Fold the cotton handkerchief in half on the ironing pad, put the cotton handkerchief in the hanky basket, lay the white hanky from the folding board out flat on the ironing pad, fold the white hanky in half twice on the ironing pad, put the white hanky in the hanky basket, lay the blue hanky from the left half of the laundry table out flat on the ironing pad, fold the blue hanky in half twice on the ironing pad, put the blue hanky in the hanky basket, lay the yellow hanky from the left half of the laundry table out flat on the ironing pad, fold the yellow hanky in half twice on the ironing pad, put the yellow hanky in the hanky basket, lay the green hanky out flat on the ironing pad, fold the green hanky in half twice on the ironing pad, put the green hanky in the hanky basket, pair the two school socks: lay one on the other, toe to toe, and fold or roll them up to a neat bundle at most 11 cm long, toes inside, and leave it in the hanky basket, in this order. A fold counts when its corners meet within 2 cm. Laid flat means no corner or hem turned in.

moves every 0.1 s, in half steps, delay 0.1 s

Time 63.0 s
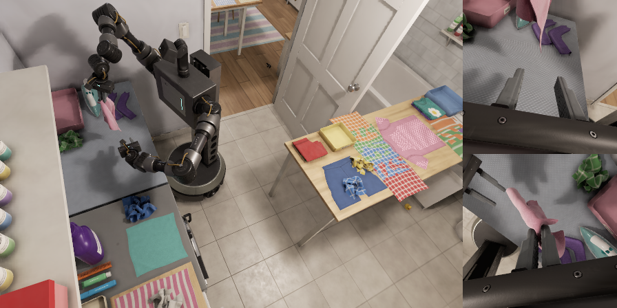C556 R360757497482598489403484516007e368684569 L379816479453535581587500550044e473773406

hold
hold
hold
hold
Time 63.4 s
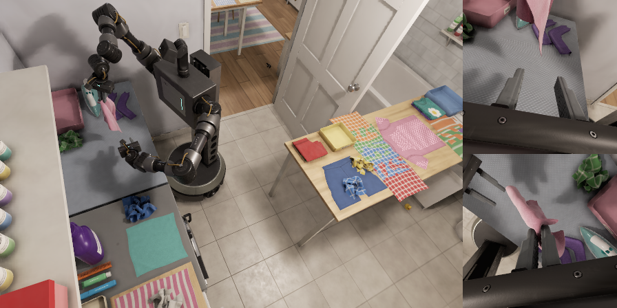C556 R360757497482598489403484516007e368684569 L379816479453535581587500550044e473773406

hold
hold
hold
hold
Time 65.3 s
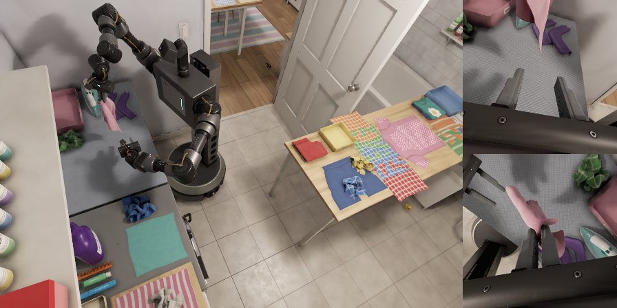C556 R360757497482598489403484516007e368684569 L379816479453535581587500550044e473773406

hold
L493502512
L486506527500500500496
L478510543
L473512549
L470514555
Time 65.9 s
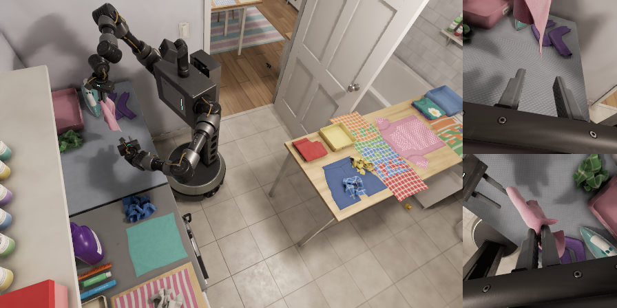C556 R360757497482598489403484516007e368684569 L376817484454535582587500549040e469775408

L470514555
L472512551e457508521
L475510544500500500494
L482508533
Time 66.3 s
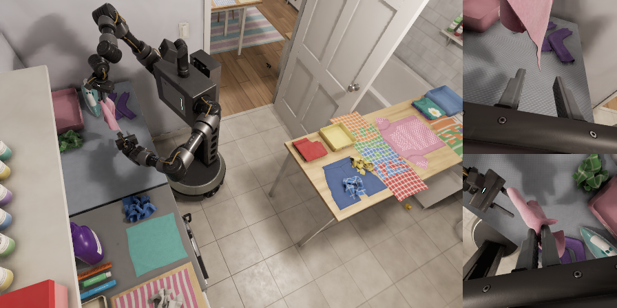C556 R360757497482598489403484516007e368684569 L370820495454535582587500549040e460778412

L488506523
R500500500 L495502511
L498500504
hold
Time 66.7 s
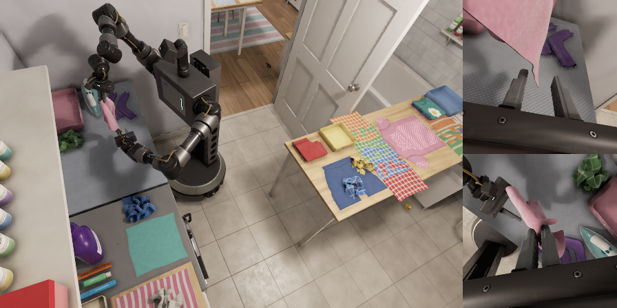C556 R360757497482598489403484516007e368684569 L367821500454535582587500549034e455779415

L500500500500500500493
hold
L500500500500500500493
hold
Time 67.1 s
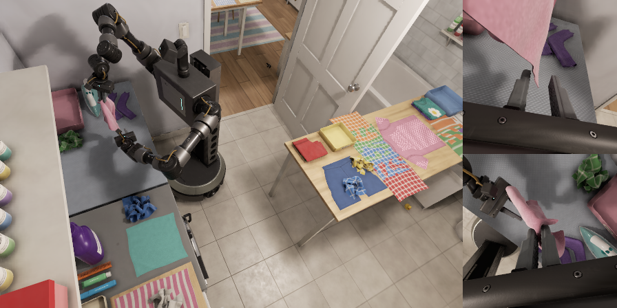C556 R360757497482598489403484516007e368684569 L367821500454535582587500549027e455779415

hold
hold
L500500500500500500493
hold
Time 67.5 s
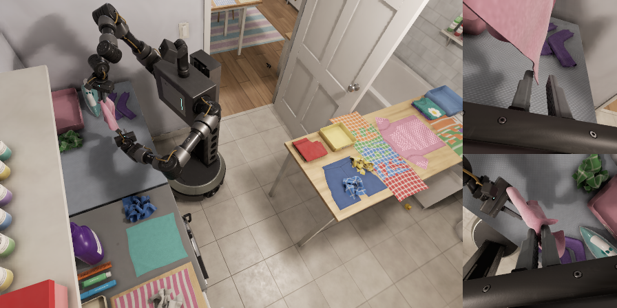C556 R360757497482598489403484516007e368684569 L367821500454534582587500549020e455779415

L500500500500500500496
hold
L502498501500500500497
hold
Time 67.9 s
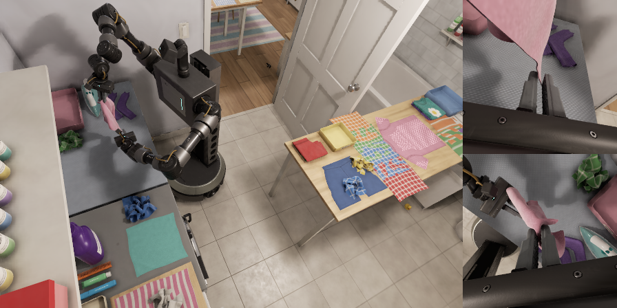C556 R360757497482598489403484516007e368684569 L367821500454534582587500549009e455779415

L500500500500500500507
hold
L500500500
hold
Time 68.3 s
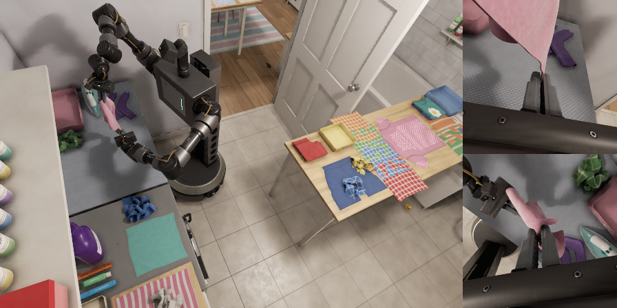C556 R360757497482598489403484516007e368684569 L367821500454534582587500549008e455779415

L500500500500500500497
hold
hold
L500498500500500500504
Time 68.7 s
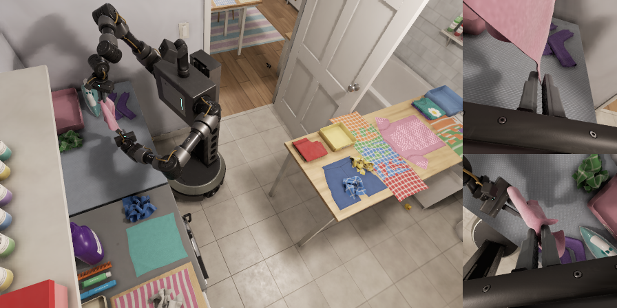C556 R360757497482598489403484516007e368684569 L367821500454534582587500549008e455779415

hold
hold
L502500501
L502500501500500500497
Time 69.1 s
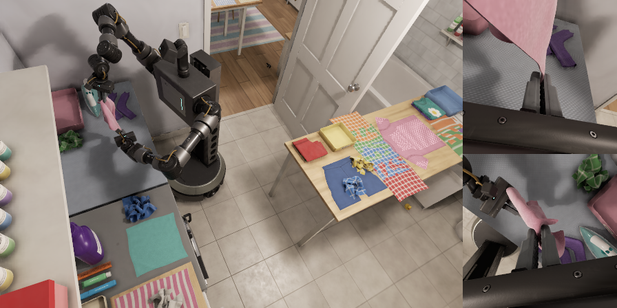C556 R360757497482598489403484516007e368684569 L367821500454534582587500549002e455779415

hold
L500500500
L500500500500500500504
hold
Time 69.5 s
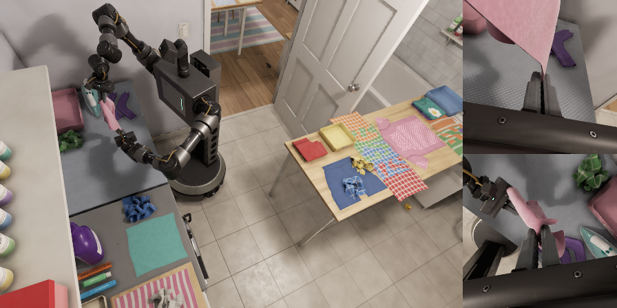C556 R360757497482598489403484516007e368684569 L368821500454534582587500549002e455779415

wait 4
R498504506500494500500 L504488491494500498500
R495510513501488498500 L509474480490500493500
R491516520501484498500 L513460469482500490500
R490520524501480498500 L516452463479500487500
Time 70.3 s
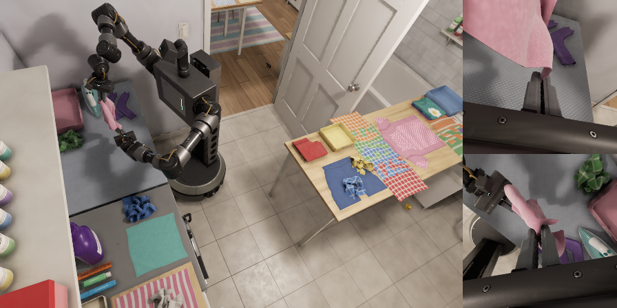C556 R359759499484598489402485509007e365685571 L369817496455542579587500549002e456772413

R489520526501478498500e459518524 L519448460478500486500
R489520526501478498500e458520523 L520448458476500485500
R489522526501478498500 L518446458476500485500
R489524526502478496500 L517444459476502485500
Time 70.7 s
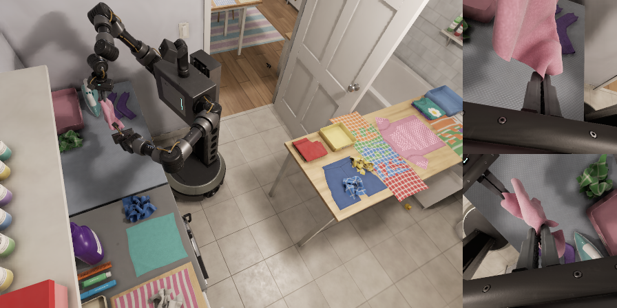C556 R357763504486598487401486495006e359688575 L372807489459556572587500550002e459758412

R490524524498478495497 L518442462474502485500
R493526521492480492500 L517442466472500484500e504398528
R494530519489480491500 L515440469472500484500e500398537
R495534517488478488507 L512436471470500483500
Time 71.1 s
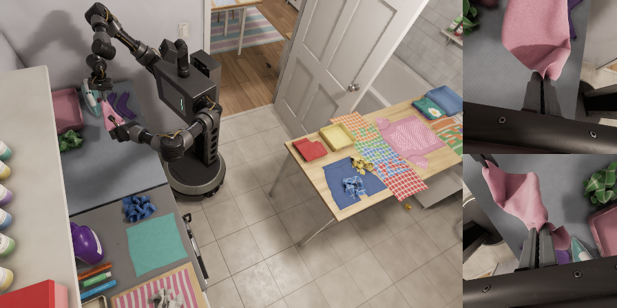C556 R355768508492598482403489480002e352692582 L376795481466572560587500550002e460739416

R493536517486478487500 L514436471470500483500
R494534515486480487500 L514438473471500481500
R496530514488482488500 L513442475473502482500
R496526514489484491500 L510448476476502485500
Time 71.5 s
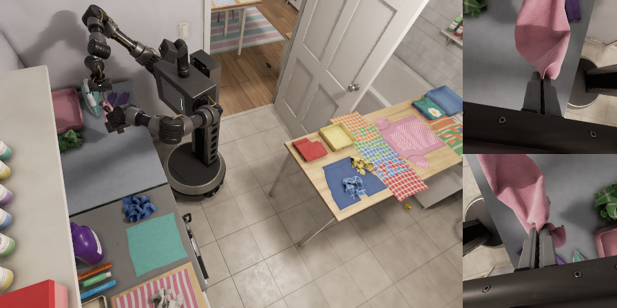C556 R354776512505596472406495465002e340703594 L379781474477588542587500550002e459715428

R497522512490486492500 L508460482482500490500
R500514506493490495523 L507472488488500493500
R499506502497496497500 L505486493493500495500
hold
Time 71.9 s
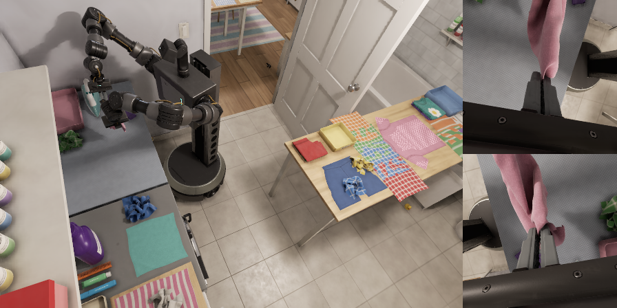C556 R353779514511594468409497459012e336708599 L380775471481593533587500549002e459708435

hold
R501500498500500500519
hold
hold
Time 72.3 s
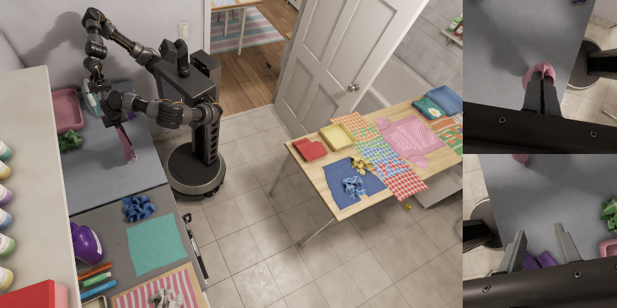C556 R353780513512594468409497459044e336708599 L380774471482593533587500550002e458707436

hold
R499502502 L500498500
R496508509493498497500 L499492502498500499500
R492518518486496492500 L498484506494500498500
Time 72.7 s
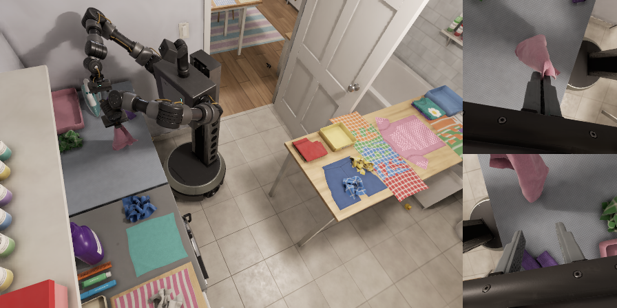C556 R353780514512593466409497459044e335710601 L380774471482593532587500550002e458707436

R489528530478496486500 L494476508491500496500
R484534537472496484500 L493470512490500493500
R484536539468494482500e478596604 L493468512490500493500
R484536539467494480500 L496466509488500493500
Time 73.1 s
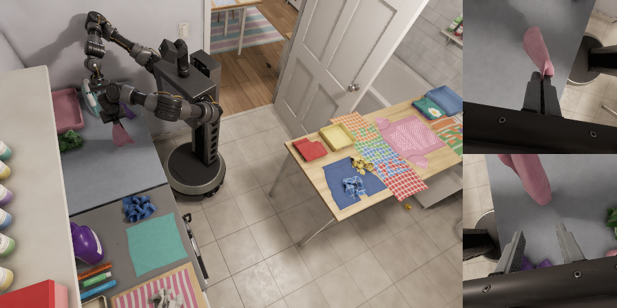C556 R351786519522585453410498456044e330721613 L379769473485595527587500550002e456703442

R486536538467494480500 L497466507488500493500
R486534538468494482500 L497466507490500493500
R498500504500500500500 L498504504502500501500
hold
